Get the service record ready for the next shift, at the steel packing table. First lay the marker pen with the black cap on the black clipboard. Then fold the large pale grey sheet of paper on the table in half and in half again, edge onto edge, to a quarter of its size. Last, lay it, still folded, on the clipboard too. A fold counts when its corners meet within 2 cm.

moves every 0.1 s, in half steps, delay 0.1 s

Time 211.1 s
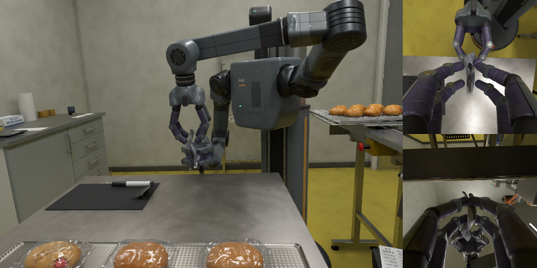C511 R492567485490490401600500490000t522490675i522506673m478509675r478491674e524589653 L489547478503597524600500490017t522518676i522481676m478482676r478519676e594472445

Lt500494500i500505500m500505500r500495500
Lt500494500i500505500m500506500r500495500
Lt500494500i500505500r500495500
Lt500494500i500506500m500506500r500495500
Lt500494500i500506500m500506500r500495500
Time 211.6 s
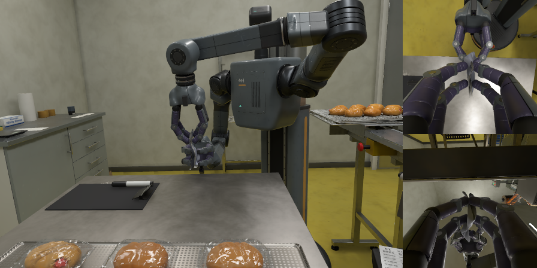C511 R492567485490490401600500490000t522490675i522506673m478509675r478491674e524589653 L489547478503597524600500490003t522510677i522488676m478489676r478512676e594472445

Lt500494500i500506500m500506500r500494500
Lt500493499i500507499m500506499r500494499
Li500509499m500507499r500493500
Lt500497498i500504498m500504498r500492499
Lt500491496i500512495m500510496r500491496
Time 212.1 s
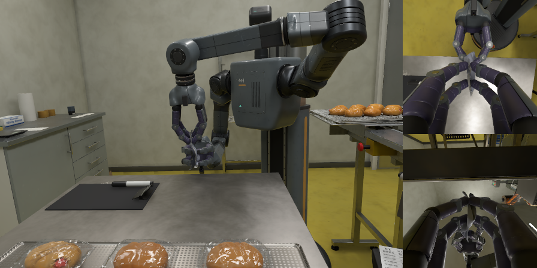C511 R492568485490490401600500490000t522490675i522506673m478509674r478491674e524588653 L489546478503597524600500490000t522508678i522489679m478491678r478510678e594472445

Lt500482491i500523488m500523488r500479489
Lt500475487i500533482m500534481r500470482
Lt500473486i500536480m500536480r500467481
hold
Lt500474486
Lm500535480
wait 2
Rt501515492i500480490m500477488r500522488
Rt501501497i500497497m500494495r500506495
Rt500486500i500516502m500513500r500487500
Rt500481501i500523503m500520502r500480502
Rt500481502i500526504m500523503r500477503
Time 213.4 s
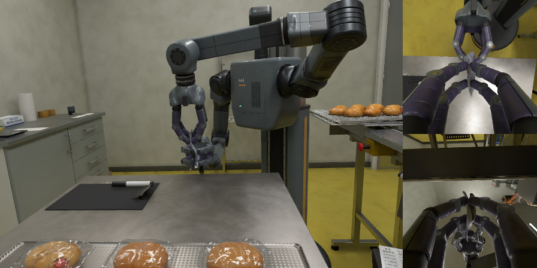C511 R492567485490490401600500490001t522487674i522507672m478510673r478490673e523589653 L489547478503597524600500490000t522507677i522489678m478491678r478509677e594472445

Rt500491501i500518502m500513502r500487502
Ri500506501m500504501
Ri500499500r500500501
Rm500499500r500501500
hold
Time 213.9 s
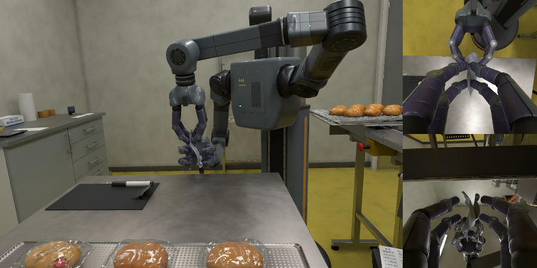C511 R492567485490490401600500490042t522470676i522532676m478530676r478470676e523589653 L489547478503597524600500490000t522507677i522489678m478491678r478509677e594472445

hold
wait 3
R500498500500500496500 L500498502494500501500
R500496498499500492500 L500496502488500501500
R502494500499498486500 L502494504480500502500
R502492500498498482500 L501494506474500502500
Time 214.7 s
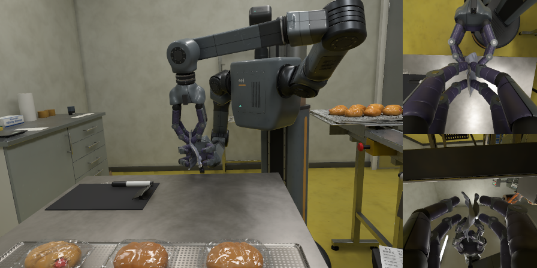C511 R492567485490490401599497490040t522470676i522530676m478529676r478471676e523589652 L489546478502598520600500490000t522507677i522489678m478491678r478509677e594471446

R500488500498498478500 L501494506470500503500
R498488500498498478500t500504500i500496500m500496500r500504500 L501494506468500503500
R496492500498498482500t500503500i500496499m500495499r500504499 L499494506472500504500
R498494500499498484500t500509497i500486496m500485495r500514496 L500496504480500502500
R500496500499498490500t500502500i500497500m500496499r500503500 L502498502488500501500
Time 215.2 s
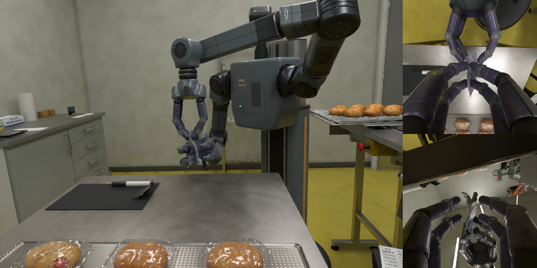C511 R492564485490490401597476493034t522473676i522526675m478526676r478474675e519588653 L489545479499600491599500490000t522507677i522489678m478491678r478509677e591462451

R500498498t500508498i500489497m500489497r500511497 L502500500494500499500
Rt500497502i500505503m500506503r500494503 L500500500498500500500
Ri500505502m500506502r500495502
hold
hold
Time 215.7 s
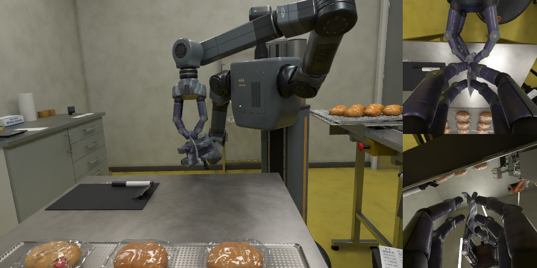C511 R492564484490490401596473494027t522476676i522522675m478522675r478478675e519588653 L489544479499599486600500490000t522507677i522489678m478491678r478509677e591461452

Ri500501500
hold
Rt500504500i500496500m500497500r500503500
R500500500500500498500t500505499i500492498m500493499r500508498
Rt500503500i500497500m500497500r500504500
R500498498t500505500i500495500m500496500r500505500
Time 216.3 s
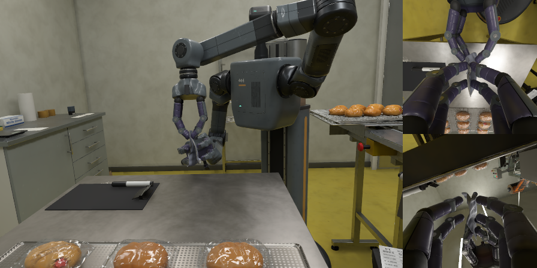C511 R492564484490490401596472493023t522478676i522520675m478521675r478480675e518588653 L489544479499599487600500490000t522507677i522489678m478491678r478509677e591461452

Ri500497501m500496501r500503501
Rt500505500i500496500r500505500
Rt500505500i500495500m500495500r500505500
Rt500505500i500495500m500494500r500505500
Rt500505500i500495500m500494500r500505500
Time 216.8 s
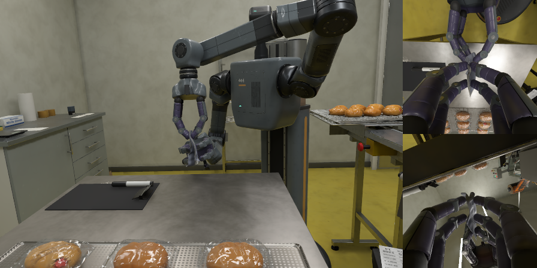C511 R492564484490490401596472493012t522485676i522516676m478515676r478485676e518588653 L489544479499599487600500490000t522507677i522489678m478491678r478509677e591461452

Rt500505500i500494500m500495500r500506500
Rt500505500i500494500m500494500r500506500
Rt500506499i500493499m500494499r500506499
Rt500506499i500492499m500494499r500507499
Rt500506499i500492498m500493499r500507499
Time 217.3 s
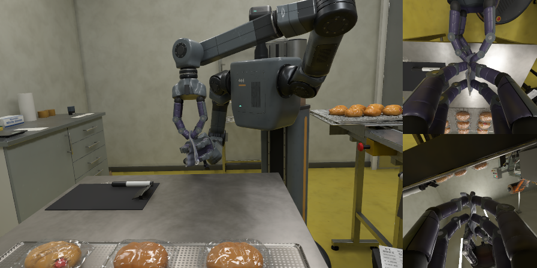C511 R492564484490490401596472493002t522490676i522512677m478510677r478490677e518588653 L489544479499599487600500490000t522507677i522489678m478491678r478509677e591461452

Rt500506499
Rt500506498i500491496m500492497r500508497
Rt500514493i500478490m500480490r500521490
R500500500t500521489i500468483m500470483r500531483
Rt500523487i500465480m500466480r500534480
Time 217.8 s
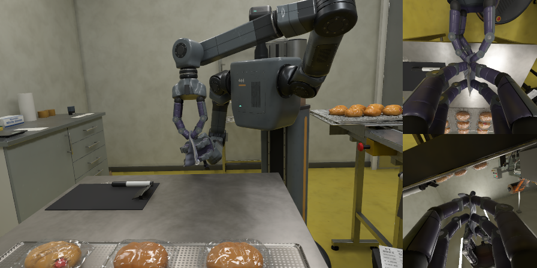C511 R492564484490490401596472493000t522492677i522510677m478509677r478491677e519588653 L489544479499599487600500490000t522507677i522489678m478491678r478509677e591461452

hold
Rm500467481
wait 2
Lt500478488i500532482m500531482r500471483
Lt500493494i500515491m500513491r500488492
Lt500511498i500494497m500492497r500508497
Lt500517499i500487499m500484499r500515499
Lt500519500i500483500m500482500r500517500
Lt500511500i500488501m500487501r500512501
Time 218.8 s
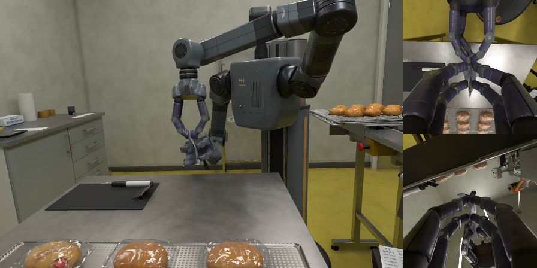C511 R492564484490490401596472493000t522492677i522510677m478509677r478491677e518588653 L489545479499599487600500490010t522515675i522486675m478487674r478514674e591461452

Lt500503500i500496500m500496500r500504500
hold
hold
Lt500499500
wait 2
L502476502
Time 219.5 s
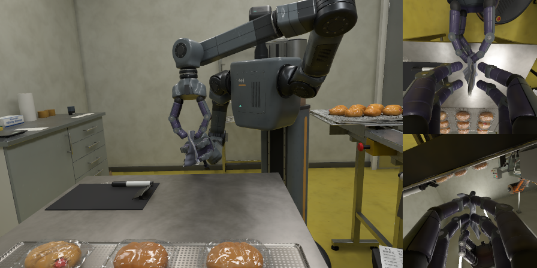C511 R492564484490490401596472493000t522492677i522510677m478509677r478491677e518588653 L489544479499599487600500490030t522525676i522475676m478475675r478525675e591461452

L504450498502500500500
L519432486504500500500
R498496500502500502500 L543430469e557506493
R488486495505498514500 L568452450502500500500e582524483
R475476492510494525500 L586482437e596538480
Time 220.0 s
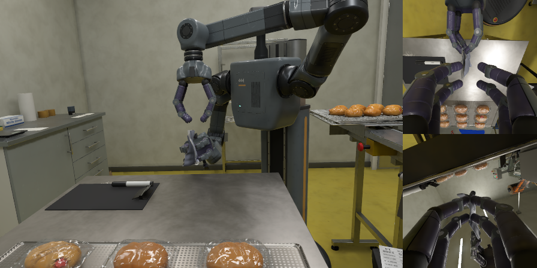C511 R490563484491491401597477494000t522492677i522510677m478509677r478491677e512587653 L499529472498599489599501490030t522525676i522475676m478475675r478525675e604462450

R461476491513490531500 L586496437e594544484
R453480490513490533500 L577498442e583546491
R453484492511492531500 L562500455e565540495
R456486492512492529500 L545500472e538528497
R459488490512492527500 L530500478e524520498
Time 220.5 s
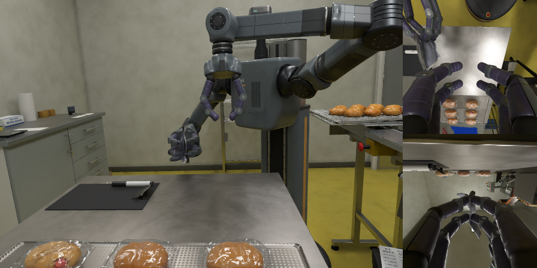C511 R480558481500500400600504500000t522492677i522510677m478509677r478491677e480573653 L517528459498599489599501490030t522525676i522475676m478475675r478525675e624472448

R457490490512492527500 L522500482
R457492490510492525500 L515500489
R460492493510494523500
R464494493510494523500
R462494493510494523500
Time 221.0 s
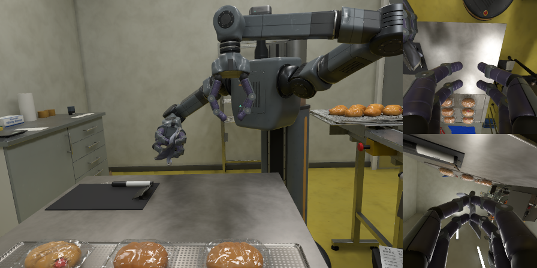C511 R468556478505511401595530509000t522492677i522510677m478509677r478491677e457549650 L521528456498599489600500490030t522525676i522475676m478475675r478525675e629476448

R461494491510494523500
R461496491510494523500
R463496491510492523500
R461496491510492523500
R461496491508494523500
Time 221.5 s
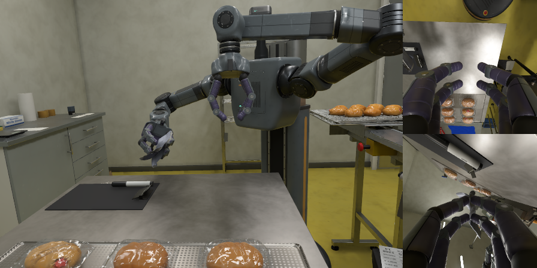C511 R457555475508522403585549518000t522492677i522510677m478509677r478491677e447531646 L521528456499599489600500490030t522525676i522475676m478475675r478525675e628476448

R459496490510494525500
R453498490512492527500
R447498487512492529500
R447500487513492531500e485450469
R435500482515490537500e485452463
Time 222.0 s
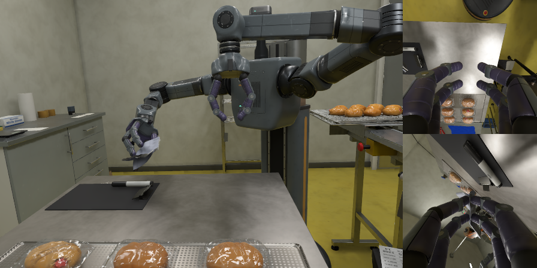C511 R445555473508532405570566528000t522492677i522510677m478509677r478491677e443519641 L521528456499599489600500490030t522525676i522475676m478475675r478525675e628476448

R415504479518488546500e484442454
R410504478522486550500e486446451
R410508478522488548500e490458447
R417514479520488546500e492468449
R423516479516490544500e494478447
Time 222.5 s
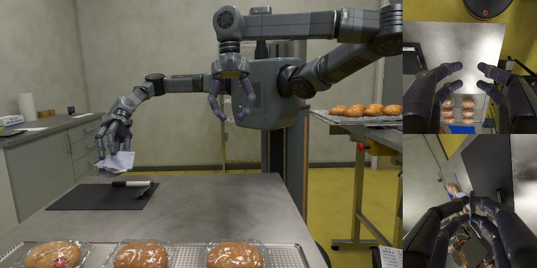C511 R419558467500551414528583549000t523492676i522510677m478509677r478491677e440506626 L521528456499599489600500490030t522525676i522475676m478475675r478525675e628476448

R431516482515492537500
R441520485512494529500
R453522488508496519500
R463528491
R476522494
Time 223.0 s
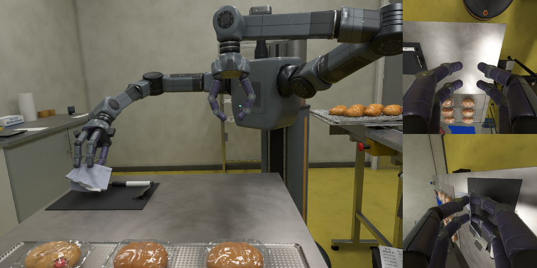C511 R404564463492558419506582558000t523492676i522510677m478509677r478491677e439506616 L521528456499599489600500490030t522525676i522475676m478475675r478525675e629476448

R490510499
hold
hold
hold
hold
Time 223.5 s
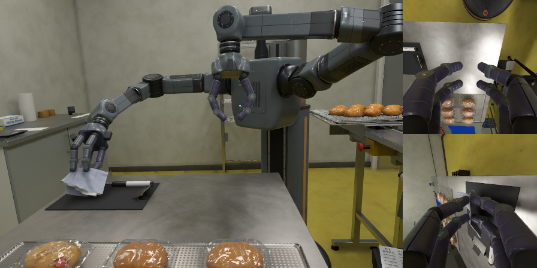C511 R402565462491558419506582557000t523492676i522510677m478509677r478491677e439507616 L521528456499599489600500490030t522525676i522475676m478475675r478525675e629476448

R500510500
R502522500
R502528502
R502528502498498500500
R500526502
